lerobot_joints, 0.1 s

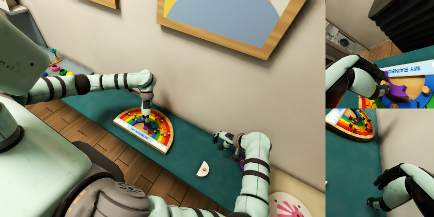R joints 34 62 -20 76 120 -82 -35, 523 -384 68, 0 3 -100, 52 86 2, 26, tips 13 20 105, 20 58 106, 6 59 106. L joints 66 18 -50 72 129 -113 -44, 436 -26 78, -1 0 -100, 76 65 -1, 4, tips 13 -29 104, 20 -46 105, 6 -46 105. Torso joints 237. Base. Camera 70 -300 707, 58 29 -76, 53 -85 8
{"right_j1.pos": 34.1, "right_j2.pos": 61.6, "right_j3.pos": -20.1, "right_j4.pos": 75.9, "right_j5.pos": 120.3, "right_j6.pos": -81.6, "right_j7.pos": -34.5, "right_grip.pos": 32, "right_thumb_x.pos": 13.0, "right_thumb_y.pos": 20.4, "right_thumb_z.pos": 104.5, "right_index_x.pos": 19.6, "right_index_y.pos": 58.4, "right_index_z.pos": 105.7, "right_middle_x.pos": 5.7, "right_middle_y.pos": 58.9, "right_middle_z.pos": 105.8, "left_j1.pos": 65.8, "left_j2.pos": 18.0, "left_j3.pos": -49.8, "left_j4.pos": 72.4, "left_j5.pos": 129.0, "left_j6.pos": -112.8, "left_j7.pos": -43.6, "left_grip.pos": 6, "left_thumb_x.pos": 13.0, "left_thumb_y.pos": -28.9, "left_thumb_z.pos": 104.0, "left_index_x.pos": 20.3, "left_index_y.pos": -45.8, "left_index_z.pos": 105.4, "left_middle_x.pos": 5.7, "left_middle_y.pos": -46.2, "left_middle_z.pos": 105.1, "t1.pos": 236.7, "forward.pos": 0.0, "left.pos": 0.0, "turn_left.pos": 0.0}

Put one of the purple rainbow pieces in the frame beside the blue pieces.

{"right_j1.pos": 33.5, "right_j2.pos": 63.2, "right_j3.pos": -17.9, "right_j4.pos": 67.7, "right_j5.pos": 118.7, "right_j6.pos": -78.8, "right_j7.pos": -34.7, "right_grip.pos": 32, "right_thumb_x.pos": 13.2, "right_thumb_y.pos": 19.8, "right_thumb_z.pos": 104.5, "right_index_x.pos": 19.6, "right_index_y.pos": 58.4, "right_index_z.pos": 105.7, "right_middle_x.pos": 5.6, "right_middle_y.pos": 59.5, "right_middle_z.pos": 105.8, "left_j1.pos": 70.3, "left_j2.pos": 10.4, "left_j3.pos": -51.5, "left_j4.pos": 60.8, "left_j5.pos": 131.0, "left_j6.pos": -118.1, "left_j7.pos": -52.0, "left_grip.pos": 0, "left_thumb_x.pos": 13.1, "left_thumb_y.pos": -35.6, "left_thumb_z.pos": 102.1, "left_index_x.pos": 19.5, "left_index_y.pos": -42.1, "left_index_z.pos": 104.4, "left_middle_x.pos": 5.4, "left_middle_y.pos": -42.3, "left_middle_z.pos": 103.2, "t1.pos": 236.7, "forward.pos": 0.0, "left.pos": 0.2, "turn_left.pos": 0.0}
